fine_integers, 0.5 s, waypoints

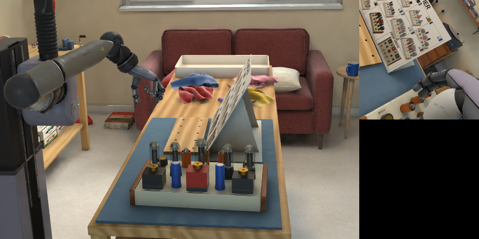R 400 -163 247, 0 0 -100, 94 34 0, 43, tips 12 12 104, 20 67 105, 5 67 105, -8 34 55. Base. Camera 707 -1753 718, -13 94 -31, 99 12 -3
39968,-16323,24688,-17995,-25705,-8,4277,1183,1162,10381,1955,6690,10503,503,6707,10473,-828,3379,5546,0,0,0

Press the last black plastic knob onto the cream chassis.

done
